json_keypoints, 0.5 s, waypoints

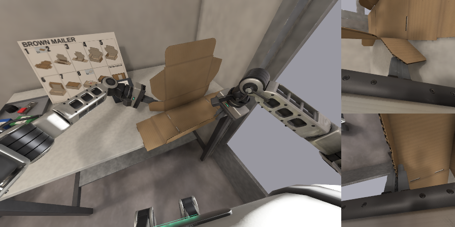R 392 -286 899, 24 8 -97, 93 28 26, 3. L 540 -30 898, -7 -85 -52, 4 52 -85, 0. Base. Head -12 48. Camera 117 -17 1279, 66 -14 -74, -21 -98 0
{"right": {"points": [363.2, -295.9, 1015.0, 381.9, -289.6, 896.1, 402.9, -283.3, 901.9]}, "left": {"points": [548.8, 71.6, 960.5, 540.8, -25.2, 889.4, 540.0, -35.6, 906.4]}, "base": [0.0, 0.0, 0.000], "head": [-0.210, 0.837]}

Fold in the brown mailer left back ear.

{"right": {"points": [370.4, -293.5, 1016.7, 385.5, -289.1, 897.2, 404.6, -283.4, 901.6]}, "left": {"points": [532.6, 86.9, 963.1, 537.5, -8.2, 889.4, 538.0, -19.0, 906.2]}}
